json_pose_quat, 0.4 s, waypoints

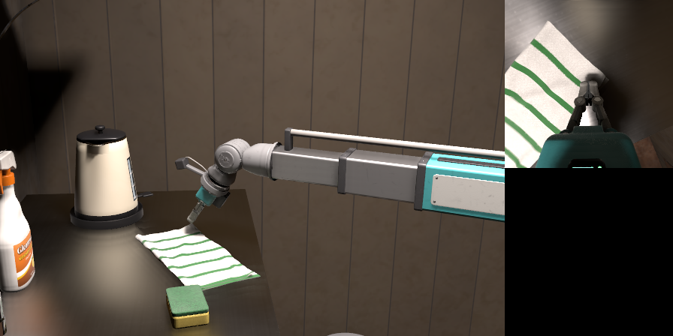R 281 -820 954, 16 -52 -84, -92 -39 7, 0. Camera 1208 135 1486, -73 -61 -30, -64 77 0
{"arm": {"position": [0.281, -0.820, 0.954], "rotation": [0.184, 0.805, -0.519, 0.220], "gripper": 0.000}}

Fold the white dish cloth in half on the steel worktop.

{"arm": {"position": [0.284, -0.837, 0.927], "rotation": [0.064, 0.814, -0.570, 0.092]}}
